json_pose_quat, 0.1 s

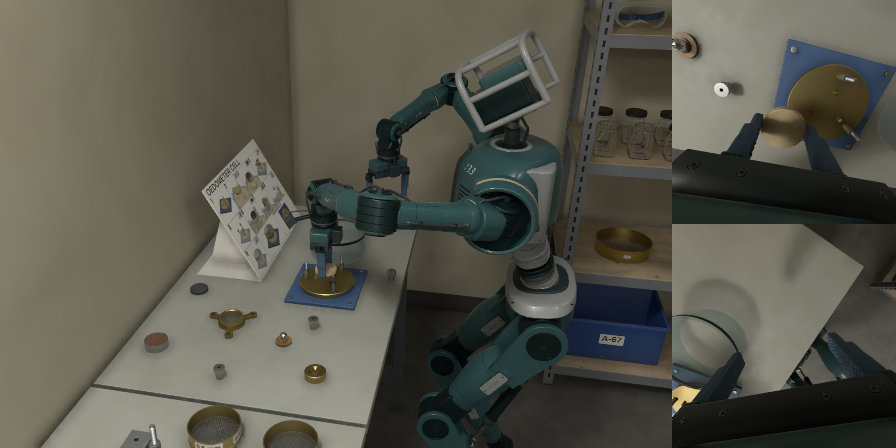R 369 -235 140, 0 0 -100, -75 -66 0, 110. L 463 176 113, -1 1 -100, 1 -100 -1, 55. Base. Camera 89 1643 989, 20 -87 -45, -97 -22 -1
{"right": {"position": [0.369, -0.235, 0.140], "rotation": [0.001, -0.910, 0.415, 0.000], "gripper": 0.110}, "left": {"position": [0.463, 0.176, 0.113], "rotation": [0.005, -1.000, -0.004, 0.006], "gripper": 0.055}, "base": [0.000, 0.000, 0.000]}

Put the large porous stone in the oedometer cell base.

{"right": {"position": [0.369, -0.235, 0.141]}, "left": {"position": [0.473, 0.127, 0.112], "rotation": [0.002, -1.000, -0.004, 0.004], "gripper": 0.045}}
